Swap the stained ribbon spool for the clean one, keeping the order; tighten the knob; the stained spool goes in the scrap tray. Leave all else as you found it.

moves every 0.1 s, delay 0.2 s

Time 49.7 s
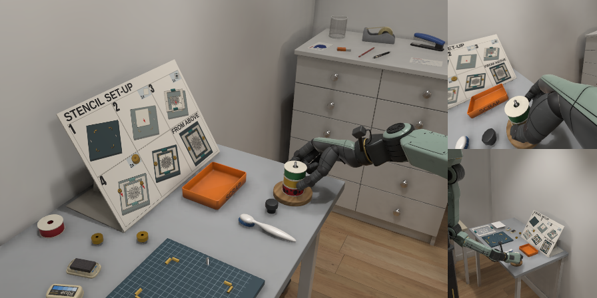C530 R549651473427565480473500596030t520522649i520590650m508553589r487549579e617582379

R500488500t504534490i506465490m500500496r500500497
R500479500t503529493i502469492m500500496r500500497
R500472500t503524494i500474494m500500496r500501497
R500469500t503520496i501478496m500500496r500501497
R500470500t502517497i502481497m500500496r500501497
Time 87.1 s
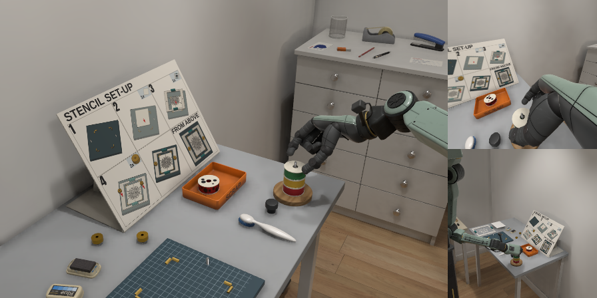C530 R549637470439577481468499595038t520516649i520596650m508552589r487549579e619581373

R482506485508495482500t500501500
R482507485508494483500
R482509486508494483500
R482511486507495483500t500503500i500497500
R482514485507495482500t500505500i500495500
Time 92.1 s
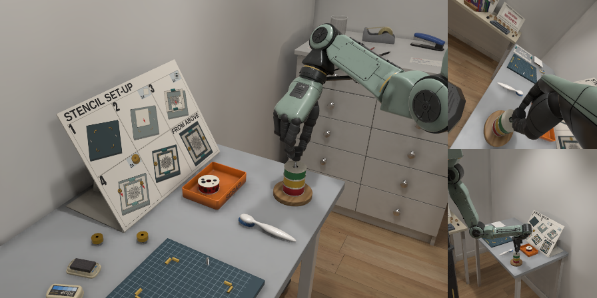C530 R547631473499600500434499425012t521534648i521578650m508554576r487552568e601577421

Rt501518495i503481495
hold
Ri503482495
R500503499t500516496i502484495
R500505499t500513497i502486496
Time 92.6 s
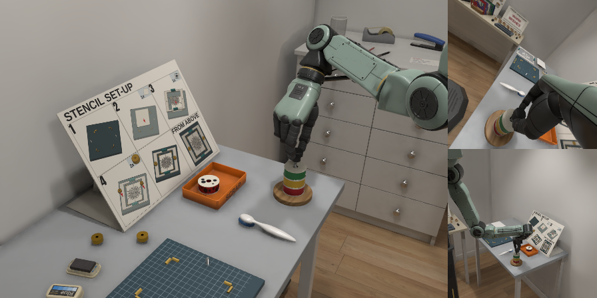C530 R547632473500600500436500423012t521534648i520578650m508554576r487552568e600577422

R500506500t500512497i502487496
R500505501i502488497
R500505500t501512497
R500505500
R500506500
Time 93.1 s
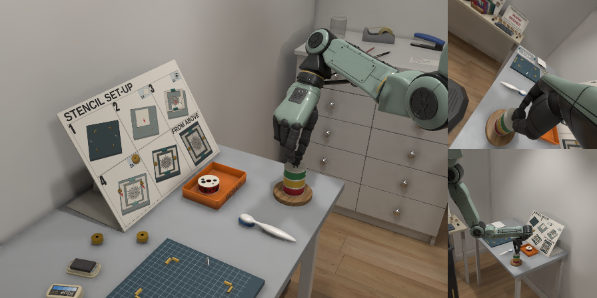C530 R547635473500600500436500424013t520534649i521578650m508554576r487552568e600577422

R500505500
R500505500
hold
R500500500t501513497i502487497
hold
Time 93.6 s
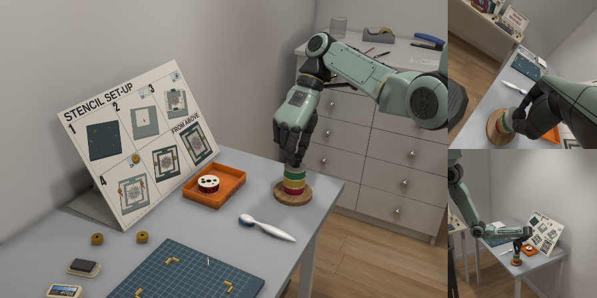C530 R547636473500600500436500423013t520534648i521578650m508554576r487552568e600577422

hold
hold
hold
hold
R500501500501521499500
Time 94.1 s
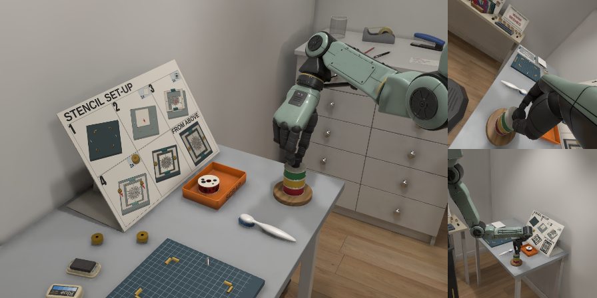C530 R547636473500600500436500424013t520534649i521578650m508554576r487552568e600577422

R500502500501542499500t501512497i501489496
R501501499501548500500
R501502499501546500500t501511497i501489497
R501502500500543501500t502515496i502485496
R500501500500540501500t504522493i504478493
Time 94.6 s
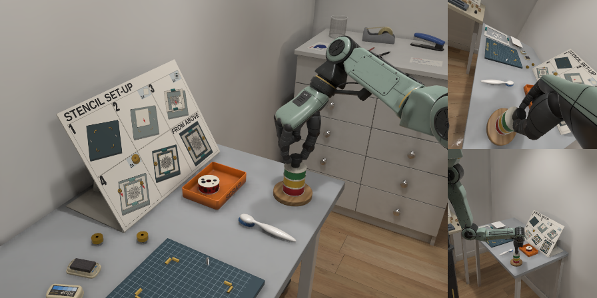C530 R548636473501600500404501471013t519534648i520578650m508554576r487552568e607581410

R501501499501537500500t504523493i504477493
R501501499501533500500i504478493
R500501499501531500500t504522494
R500501499501529500500t504521494i503479493
R501501499501528500500
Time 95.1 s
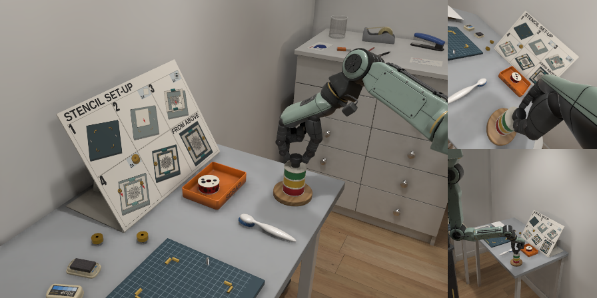C530 R548636473500600499408501540012t519534648i522577650m508554576r487552568e615583391

R501501499501526500500t504520494i502481494
R500501498500525500500t504518495i502482495
R500501498500525500500
R500501499500525500500i502483495
R500501499500525500500t504517496i502483495
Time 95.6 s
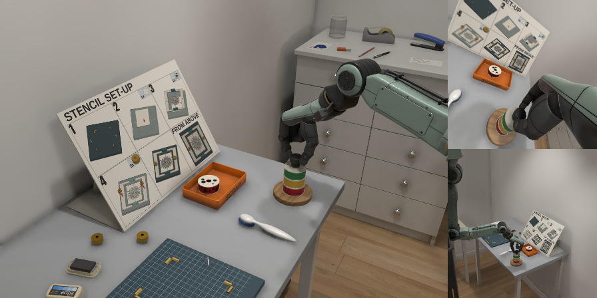C530 R548636473500600499439501579012t519534648i521578650m508554576r487552568e620582383

R500502498500525499500t504516496i502484495
R500502498500526499500t503515496i502485496
R500502499500527500500t503514496
R500502499500529500500i502485496
R500502498500531499500
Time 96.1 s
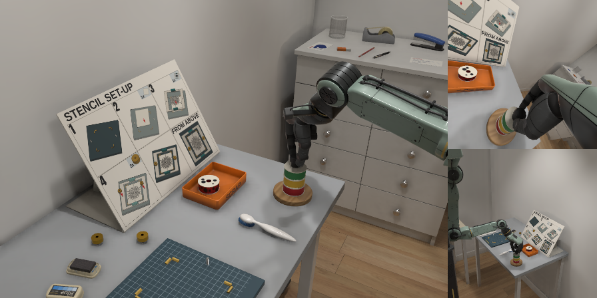C530 R548636473499600500483500599012t520534648i520578650m508554576r487552568e621582385

R499502499499533499500
R499502499499537499500t503516496i503483495
R499502499499540499500
R499502499499542500500i503482495
R499502499499544500500t502515496i502484495
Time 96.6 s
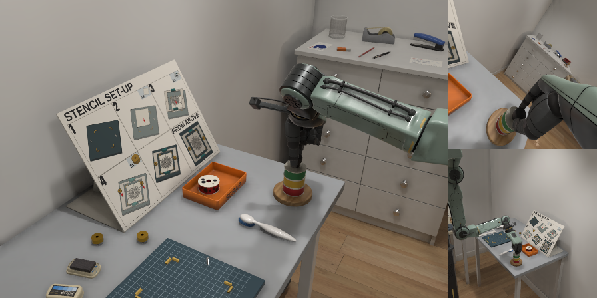C530 R548636473499600500545500589012t520534648i521578650m508554576r487552568e611583394

R499501499499532499500t501507498i501493498
R499501499499514499500t499500500i500501500
Rt500499500
R500501499
Rt501499500i500501500
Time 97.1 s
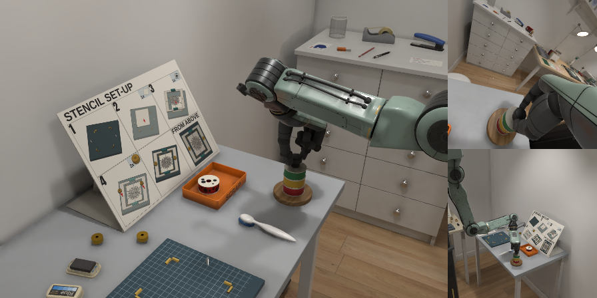C530 R548636472499600501584500554014t519534648i521580650m508554576r487552568e596580404

Rt501498500
Rt500496500i499504500
hold
R500500500500496500500t500498500
R500500500500479500500t500499500m500499506r500498505
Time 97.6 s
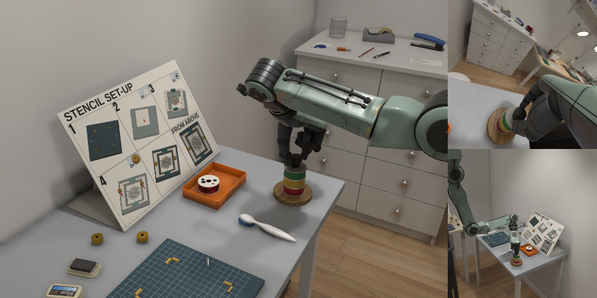C530 R548637472499600500584501554019t520530648i520583650m508554576r487552568e596580404

R500500500500463499500m500499507r500497508
R501500500500457500500m500500507r500497508
R501499500500458501500m500501505r500499506
R501499500501461501500m500501504r500499504
R500500500501465501500t499499500r500500503
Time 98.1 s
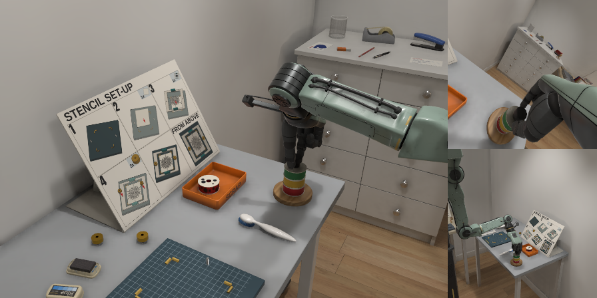C530 R548637472500600499544501590021t520529648i520585650m508553583r487549576e607582397

R500500500501467501500m500500503
R500500501501469501500r500500501
R500500501501472501500
R500499500501475501500m499500502
R500499500500475501500
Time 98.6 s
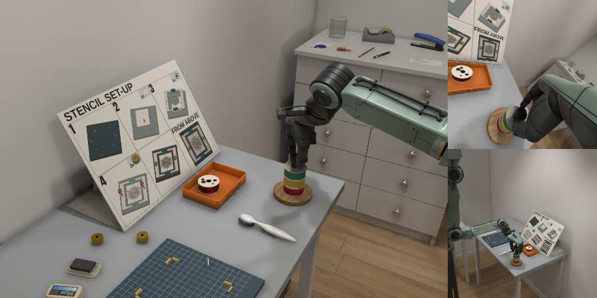C530 R548637472501600499481501598022t519528648i520585650m508553587r487549579e620582387

R500500501500475501500m500499502
R500500501500476501500m500499501
R500500500500476500500
R500500501500476500500
R500500501500476500500
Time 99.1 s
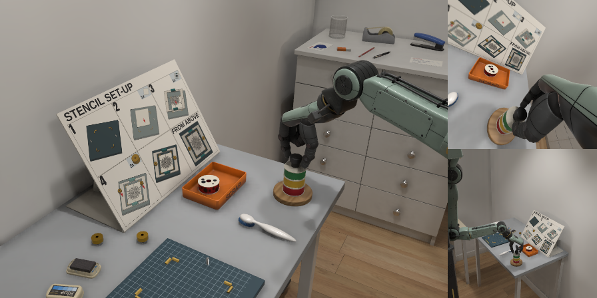C530 R548637473501600500438501579021t519528648i520585650m508552589r487548579e621582383

R500500500500474500500
R500500500500473500500
R500500501500473500500
R500500500499470500500
R500500500499466500500
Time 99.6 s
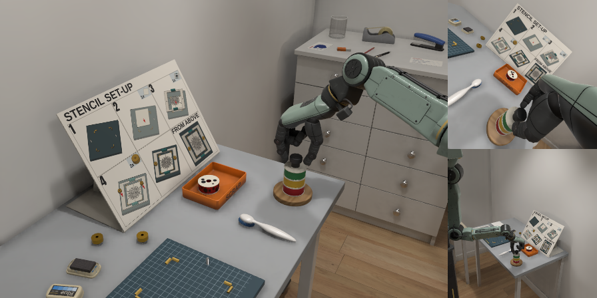C530 R548637473501600501408500540021t519528648i520585650m508552589r487548579e617583387

R500500501499464500500
R500500501499460499500
R500500500499456499500i500499500
R499500500499454499500t500503500i500495500
R499500500499452499500t500504500i500494500
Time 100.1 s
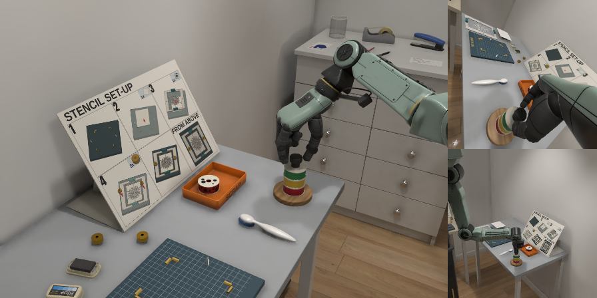C530 R547637473500600501404500472021t519528648i520585650m508552589r487548579e609582404

R500500500499466499500i500494500
R500499500499486499500t500504500i500496500
Ri500499500
Rt501508498i502489497m500500499r500500499
R500500500500515500500t502522494i504476492m500500496r500500497
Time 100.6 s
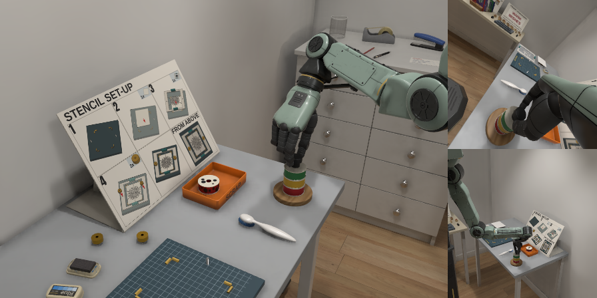C530 R547637473500600500435500424015t519532649i520579651m508552589r487548579e600577422

R500501500500536500500t504530490i506469488r500500496
R501500500500546500500t503527491i504473490m500500496
R501500499500546500500t504526492m500500496r500500497
R501500499501544500500t506523493i500476491m500500496r500500497
R501500500501541500500t506521494i503478493m500500496r500500497
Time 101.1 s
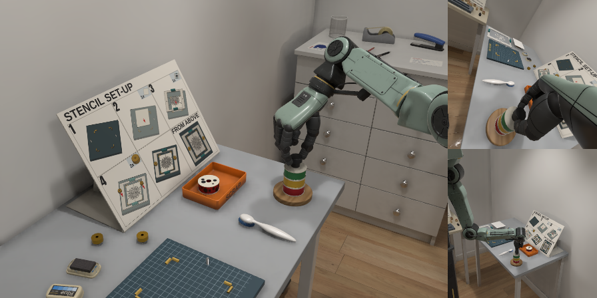C530 R547637473500600499406500467011t517534648i523576650m508552585r487549576e606580411

R501501499501537500500t505518495i503482494m500500496r500501497
R501500499501534500500t505516496i502484495m500500496r500501497
R501500498501530500500t504515496i502485496m500500497r500501497
R501501498501528500500t504514497i502485496m500501497r500501497
R501501498501527500500i502485496
